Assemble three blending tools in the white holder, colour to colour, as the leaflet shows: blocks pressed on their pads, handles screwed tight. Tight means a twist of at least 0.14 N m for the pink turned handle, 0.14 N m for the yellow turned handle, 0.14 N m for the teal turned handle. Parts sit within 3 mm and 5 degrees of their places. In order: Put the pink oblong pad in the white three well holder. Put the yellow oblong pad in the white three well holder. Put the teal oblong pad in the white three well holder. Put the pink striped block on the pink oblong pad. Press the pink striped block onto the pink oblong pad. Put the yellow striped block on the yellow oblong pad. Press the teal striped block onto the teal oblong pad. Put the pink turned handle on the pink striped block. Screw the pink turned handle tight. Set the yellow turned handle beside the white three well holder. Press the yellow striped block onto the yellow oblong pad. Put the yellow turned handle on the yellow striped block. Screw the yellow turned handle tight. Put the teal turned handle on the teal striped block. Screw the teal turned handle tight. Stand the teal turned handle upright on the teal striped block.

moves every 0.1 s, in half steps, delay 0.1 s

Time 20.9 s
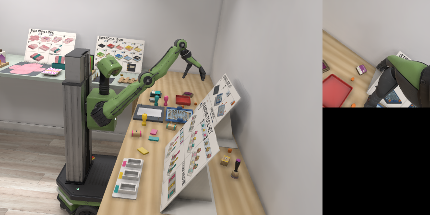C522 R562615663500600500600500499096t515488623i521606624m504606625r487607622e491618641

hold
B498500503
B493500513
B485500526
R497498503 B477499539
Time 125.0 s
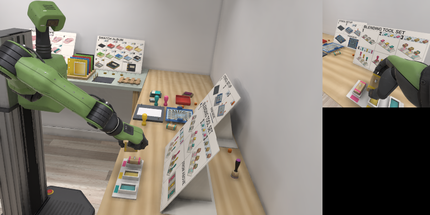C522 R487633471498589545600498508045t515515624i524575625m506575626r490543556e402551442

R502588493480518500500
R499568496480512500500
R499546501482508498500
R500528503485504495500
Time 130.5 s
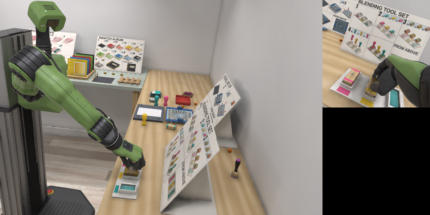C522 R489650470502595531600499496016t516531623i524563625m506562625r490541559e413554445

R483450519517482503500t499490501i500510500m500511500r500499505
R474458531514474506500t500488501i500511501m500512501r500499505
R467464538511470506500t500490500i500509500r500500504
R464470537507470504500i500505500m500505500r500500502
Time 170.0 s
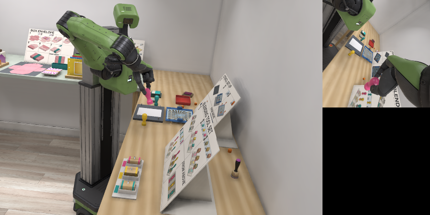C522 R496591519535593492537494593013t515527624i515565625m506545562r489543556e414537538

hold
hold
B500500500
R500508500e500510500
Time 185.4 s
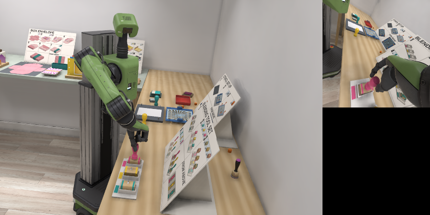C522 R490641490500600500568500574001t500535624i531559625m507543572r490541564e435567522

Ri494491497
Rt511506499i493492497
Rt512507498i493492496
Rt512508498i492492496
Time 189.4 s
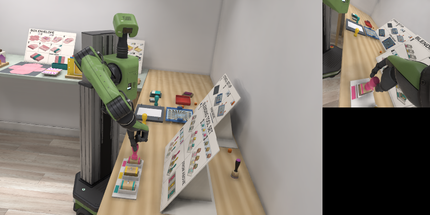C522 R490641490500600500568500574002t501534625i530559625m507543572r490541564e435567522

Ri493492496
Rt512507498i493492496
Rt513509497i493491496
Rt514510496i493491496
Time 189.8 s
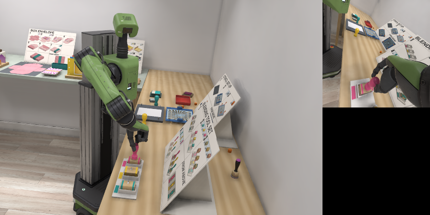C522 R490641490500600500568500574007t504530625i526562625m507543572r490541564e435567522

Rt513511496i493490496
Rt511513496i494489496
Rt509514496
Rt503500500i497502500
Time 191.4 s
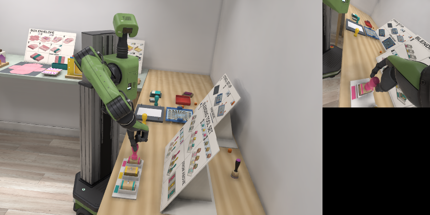C522 R490641490500600500568500574003t501534625i530560625m507543572r490541564e435567522

Rt512507498i493492496
Rt513508497i493492496
Rt513509497i492491496
Rt513511496i493491496
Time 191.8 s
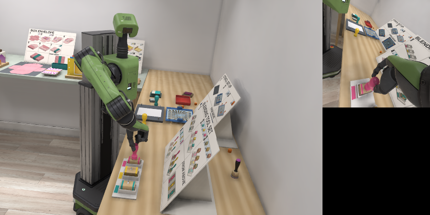C522 R490641490500600500568500574008t506530625i525563625m507543572r490541564e435567522

Rt512512496i494490496
Rt510514496i496489497
Rt504500500i496501500
Rt503498500i498503500
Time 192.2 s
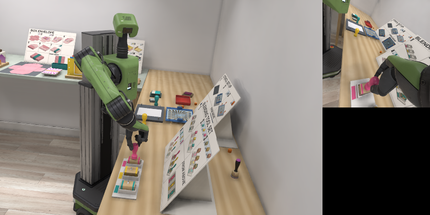C522 R490641490500600500568500574012t515527624i516566625m507543572r490541564e435567522

Rt502496500i499505500
Rt498497500i501504500
Rt490499500i508501500
Rt484504500i515496500
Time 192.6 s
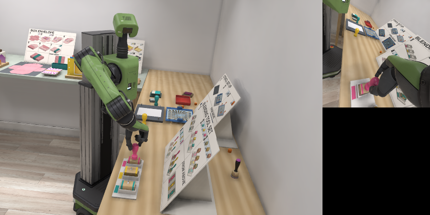C522 R490641490500600500568500574018t516524625i515571625m507543572r490541564e435567522

Rt483508500i516492500
Rt490509500i510491500
Rt500511499i501490498
Rt508513499i494488497
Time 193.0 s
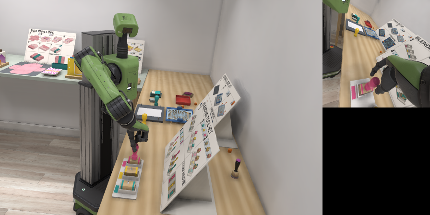C522 R490641490500600500568500574007t498531625i532562625m507543572r490541564e435567522

Rt510512498i492488496
Rt511507500i494491498
Rt511506499i494492497
Rt512506499i494492497
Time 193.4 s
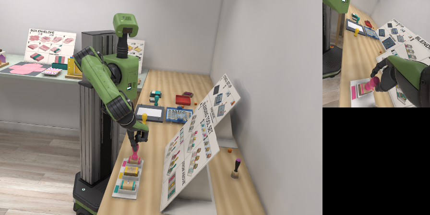C522 R490641490500600500568500574002t501534625i529560625m507543572r490541564e435567522

Rt513507498i493492496
Rt513509497i493491496
Rt513510496i493491496
Rt512512496i493490496
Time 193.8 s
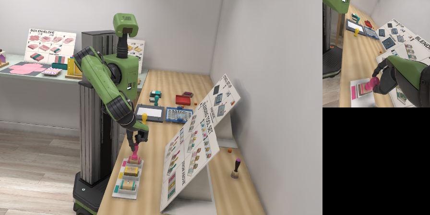C522 R490641490500600500568500574010t507529625i523563625m507543572r490541564e435567522

Rt511513496
Rt509514496i497488497
Rt503499499i498502500
Rt502496499i499505500
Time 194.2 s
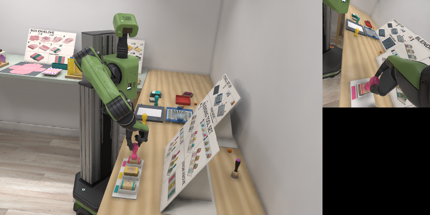C522 R490641490500600500568499574012t516528624i515566625m507543572r490541564e435567522

Rt499495500
Rt494498500i506503500
Rt486502500i512498500
Rt482507500i516494500
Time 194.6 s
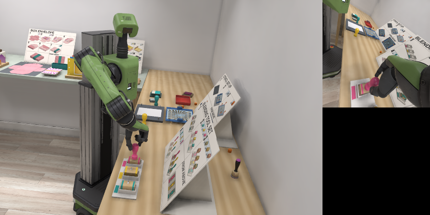C522 R490641490500600500568500574018t511524624i520570625m507543572r490541564e435567522

Rt486509500i512491500
R500502500t496510500i505491499
Rt505512500i497489498
Rt510513499i493488497
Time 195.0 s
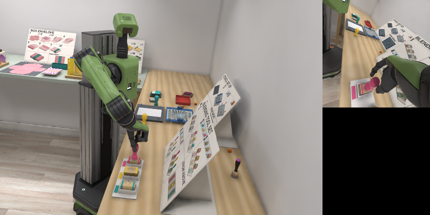C522 R490641490500600500568500574004t498533624i532561625m507543572r490541564e435567522

Rt511508500i494491498
Rt511507499i494492497
Rt512506499i494492497
Rt512507498i493492496
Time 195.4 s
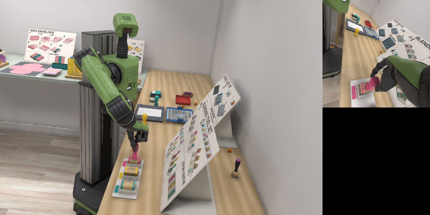C522 R490641490500600500568500574004t502533625i529560625m507543572r490541564e435567522

Rt513508497i493492496
Rt513510497i492491496
Rt513511496i493490496
Rt511513496i494489496
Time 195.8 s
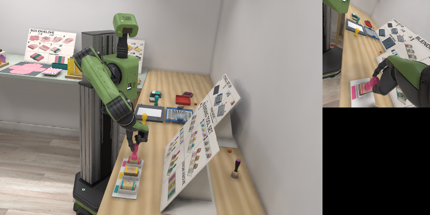C522 R490641490500600500568500574011t510528625i520565625m507543572r490541564e435567522

Rt510514496i497489497
Rt504500499i497501500
Rt502497499i499504500
Rt500496500i499505500
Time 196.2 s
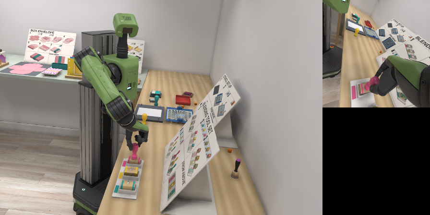C522 R490641490500600500568500574014t517526624i515567625m507543572r490541564e435567522

Rt496497500i503504500
Rt489500500i510500500
Rt483505500i515495500
Rt484508500i515492500
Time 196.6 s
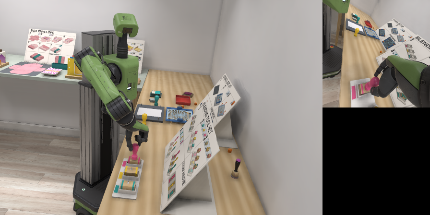C522 R490641490500600500568500574017t507524624i524569625m507543572r490541564e435567522

Rt492509500i508491500
Rt502511500i500490499
Rt509513499i494488497
Rt510512498i493488496
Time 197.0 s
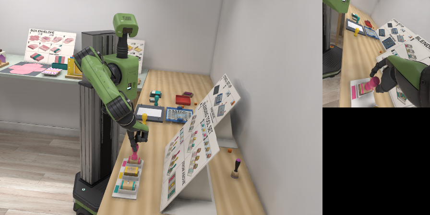C522 R490641490500600500568500574002t500535624i531559625m507543572r490541564e435567522

Rt511507499i494491497
Ri493492497
Rt511506499i492492497
Rt512507498i492492496
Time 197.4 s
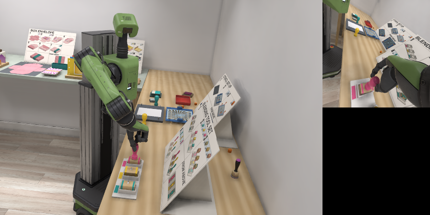C522 R490641490500600500568500574004t502533624i529561625m507543572r490541564e435567522

Rt513509497i493491496
Rt513510497i493491496
Rt513512496i494490496
Ri495489496
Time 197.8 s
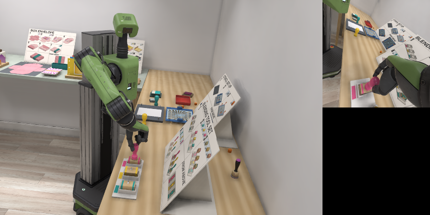C522 R490641490500600500568500574012t511528625i519565625m507543572r490541564e435567522

Ri498488497
Rt503498499i498503500
Rt501496500i499505500
Rt499496500i501505500
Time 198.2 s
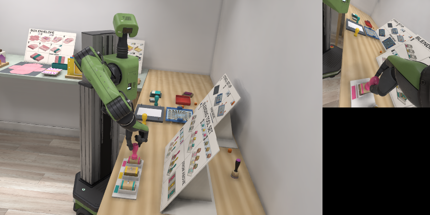C522 R490641490500600500568500574014t517526624i515567625m507543572r490541564e435567522

Rt492498500i507502500
Rt485503500i513497500
Rt483507500i516493500
Rt488509500i511492500
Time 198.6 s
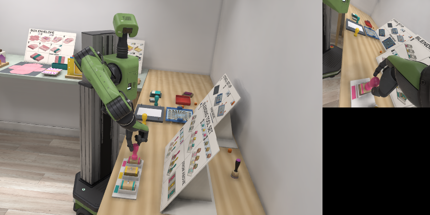C522 R490641490500600500568500574014t503526625i527567625m507543572r490541564e435567522

Rt497510500i503491499
Rt506512499i495488497
Rt510513499i493487497
Rt511507500i494491498
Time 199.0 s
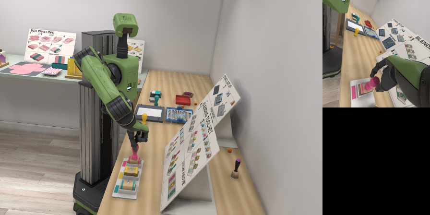C522 R490641490500600500568500574002t500535624i530559625m507543572r490541564e435567522

Rt511506499i494492497
Rt512507498i494492496
Rt512508498i493492496
Rt513509497i493492496
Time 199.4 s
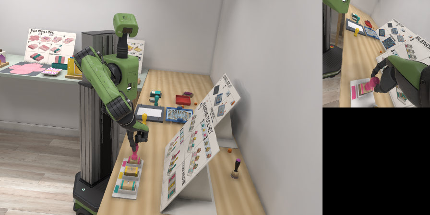C522 R490641490500600500568500574006t504531624i527562625m507543572r490541564e435567522

Rt513510497i492491496
Rt513511496i493490496
Rt511513496i494489497
Rt509514496
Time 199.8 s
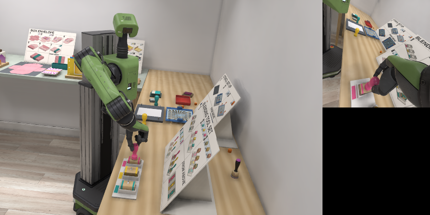C522 R490641490500600500568500574012t512527625i518565625m507543572r490541564e435567522

Rt504500499i498502500
Rt502496500i499504500
Rt500495500i499505500
Rt495497500i504503500
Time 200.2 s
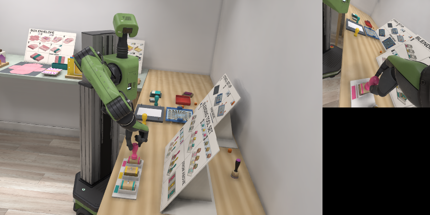C522 R489641490500600500568500574017t517525624i515569625m507543572r490541564e435567522

Rt488501500i511499500
Rt483506500i516494500
Rt484508500i514492500
Rt493509500i506491499
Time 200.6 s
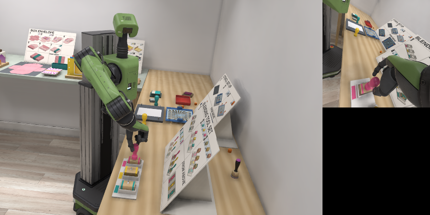C522 R490641490500600500568500574012t500528625i530566626m507543572r490541564e435567522

Rt503511499i498489498
Rt510513499i493487497
Rt512508500
Ri494492497
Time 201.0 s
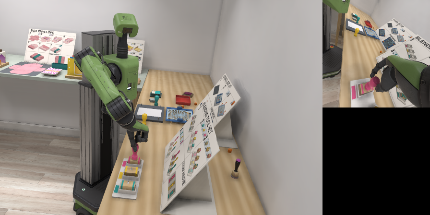C522 R490641490500600500568500574002t500534624i530559625m507543572r490541564e435567522

Rt511507499i494492497
Rt512508498i493492496
Rt513509497i493492496
Rt513510497i492491496
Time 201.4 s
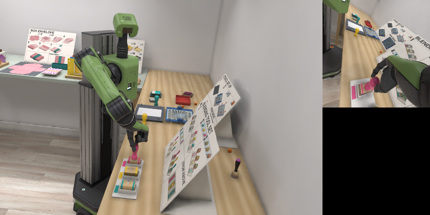C522 R490641490500600500568500574007t504531625i526562625m507543572r490541564e435567522

Rt513511496i493490496
Rt512512496i494489496
Rt510514496
Rt505501499i497501500
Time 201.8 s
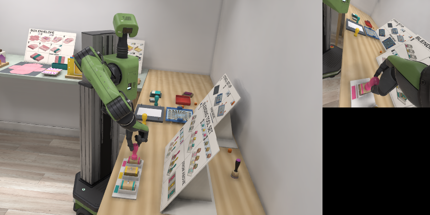C522 R490641490500600500568500574012t515527625i516565625m507543572r490541564e435567522

Rt502498499i498504500
Rt501496499i499505500
Rt498497500i502504500
Rt491499500i509501500
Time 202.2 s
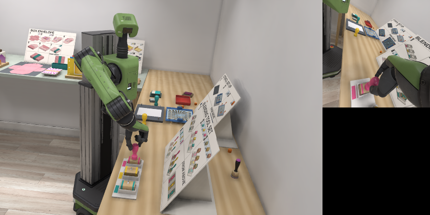C522 R489641490500600500568500574017t517524624i515569625m507543572r490541564e435567522

R501500501t484504500i514496500
Rt483508500i516492500
Rt489509500i509491500
Rt499511500i501490499
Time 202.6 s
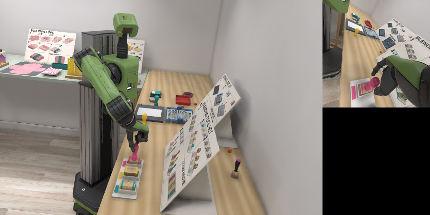C522 R490641490500600500568500574009t498529624i532564625m507543572r490541564e435567522

Rt508512499i494488497
Rt511513499i493488497
Rt511507500i494491497
Rt511506500i494492497
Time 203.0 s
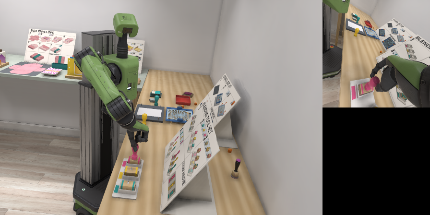C522 R490641490500600500568500574002t500535624i530559625m507543572r490541564e435567522

Rt512507498i493492496
Rt513508498i493492496
Rt513509497i492492496
Rt513510497i493491496
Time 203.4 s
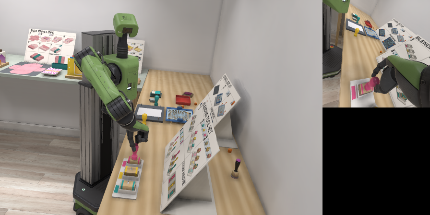C522 R490641490500600500568500574007t505531625i525563625m507543572r490541564e435567522

Rt512511496i493490496
Rt511513496
Rt509514496
Rt504499499i498502500
